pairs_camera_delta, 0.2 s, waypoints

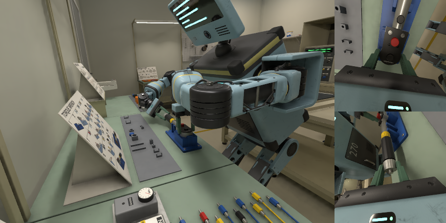R -8 25 1014, 71 49 -50, -56 83 1, 33. L 84 80 759, 5 96 28, 94 -14 31, 56. Base. Camera 368, -6 -96 -28

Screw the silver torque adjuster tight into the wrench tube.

R: position x=+0 y=+0 z=-1 rotation rx=+0.1 ry=+0.4 rz=+0.3 grip=+9 | L: position x=+0 y=+0 z=+1 rotation rx=+0.3 ry=-0.5 rz=-0.1 grip=-10 | base forward=+0 left=+0 turn_left=+0.0
